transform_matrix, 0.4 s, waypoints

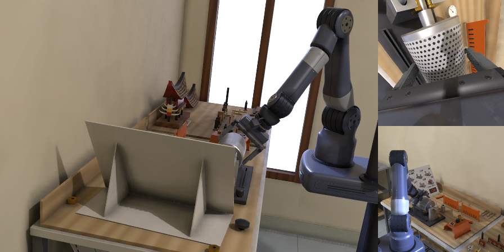R 428 233 137, 61 -1 -79, 79 -1 61, 108. Base. Camera 321 1685 634, 18 -94 -28, -97 -21 9
matrix: 0.011 0.793 0.609 0.428 1.000 -0.010 -0.005 0.233 0.002 0.609 -0.793 0.137; gripper: 0.108
base: 0.000 0.000 0.000

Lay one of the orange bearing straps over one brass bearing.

matrix: 0.036 0.798 0.602 0.379 0.999 -0.042 -0.005 0.227 0.021 0.601 -0.799 0.206; gripper: 0.104
